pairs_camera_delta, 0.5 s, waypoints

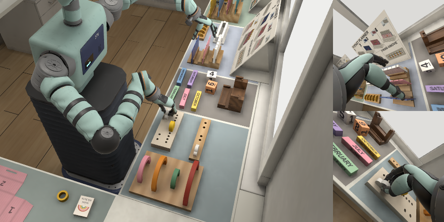R 2 5 1282, 1 61 80, 97 19 -16, 7, tips 15 32 103, 20 52 104, 4 51 102. L 171 -339 1385, 1 66 75, -98 17 -14, 81, tips 13 10 103, 18 -89 104, 3 -90 105. Base. Camera 1016, -1 -66 -75

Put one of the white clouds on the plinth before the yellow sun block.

R: position x=+0 y=+0 z=+1 rotation rx=+0.0 ry=-0.1 rz=+0.0 grip=+6 thumb thumb_x=+0 thumb_y=-4 thumb_z=+0 index index_x=+0 index_y=+4 index_z=+0 middle middle_x=+0 middle_y=+3 middle_z=+0 | L: position x=+0 y=+0 z=+0 | base forward=+0 left=+0 turn_left=+0.0
